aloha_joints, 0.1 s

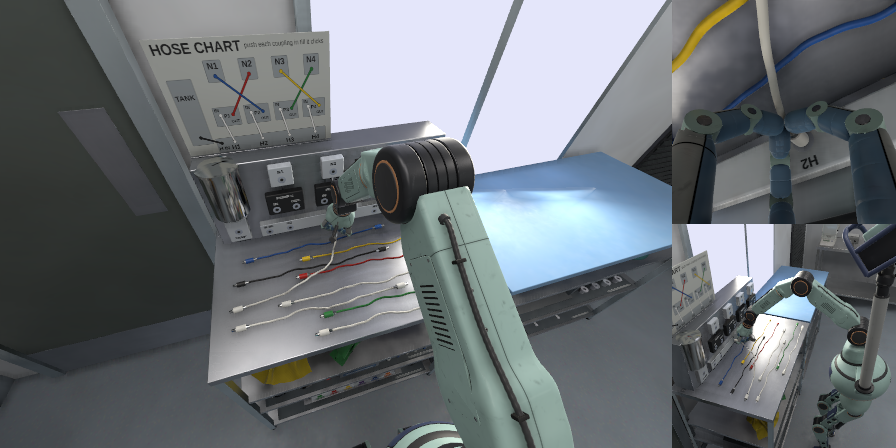R joints -2 44 85 -2 22 -26, 659 22 48, 39 0 -92, 80 50 34, 2, tips 0 -9 133, 10 4 134, -7 0 133. Torso joints 291. Base. Head -15 45. Camera 48 189 696, 68 -18 -71, -26 -97 0
[-0.037, 0.762, 1.477, -0.038, 0.386, -0.458, 0.01, 0.000, -0.009, 0.133, 0.010, 0.004, 0.134, -0.007, 0.000, 0.133, 0.291, 0.000, 0.000, 0.000, -0.262, 0.784]

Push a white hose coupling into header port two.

[-0.040, 0.777, 1.460, -0.044, 0.380, -0.449, 0.00, 0.000, -0.001, 0.128, -0.002, -0.002, 0.126, 0.002, -0.002, 0.126, 0.291, 0.000, 0.000, 0.000, -0.264, 0.784]
